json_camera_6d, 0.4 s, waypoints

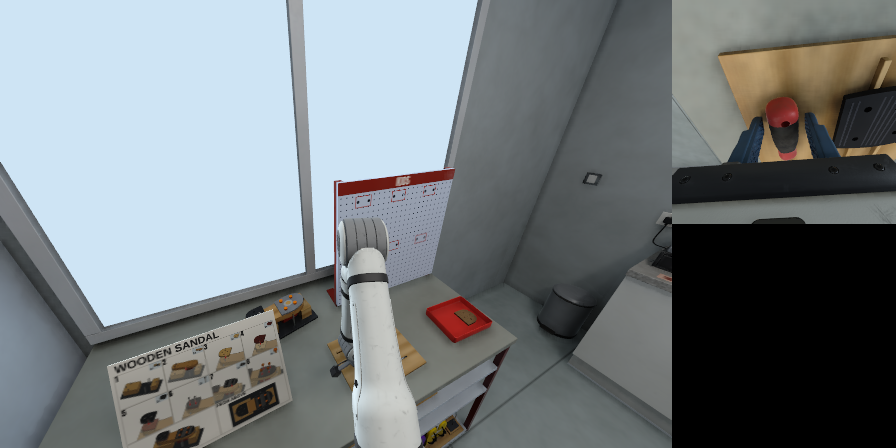R 116 524 786, 30 78 55, -46 -39 80, 46. Base. Camera 843, 0 -90 -43
{"arm": {"position": [0.116, 0.524, 0.786], "rotation": [-0.837, 0.492, -0.239, -0.457, -0.388, 0.801], "gripper": 0.046}, "base": [0.000, 0.000, 0.000]}

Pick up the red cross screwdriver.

{"arm": {"position": [0.116, 0.530, 0.789], "rotation": [-0.837, 0.492, -0.239, -0.457, -0.388, 0.801], "gripper": 0.049}, "base": [0.000, 0.000, 0.000]}
